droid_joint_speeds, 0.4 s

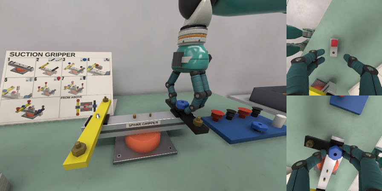R joints 79 76 -66 123 93 -87 -121, 376 -241 113, 0 0 -100, -100 -10 0, 41, tips 0 -29 145, 12 28 147, -12 29 147. L joints 83 65 -69 121 -89 87 92, 381 179 103, 0 0 -100, 95 32 1, 48, tips 0 33 146, 12 -32 147, -12 -32 147. Torso joints 481. Base. Head -24 20. Camera 193 -38 227, 86 -38 -34, -41 -91 0

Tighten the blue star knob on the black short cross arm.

[-0.06, 0.00, 0.07, 0.02, -0.01, -0.01, -1.45, 0.68, 0.000, 0.000, 0.000, 0.000, 0.000, 0.000, 0.000, 0.000, 0.000, 0.00, 0.00, 0.00, 0.00, 0.00, 0.00, 0.00, 0.62, 0.000, 0.000, 0.000, 0.000, 0.000, 0.000, 0.000, 0.000, 0.000, 0.000, 0.000, 0.000, 0.000, 0.00, 0.00]
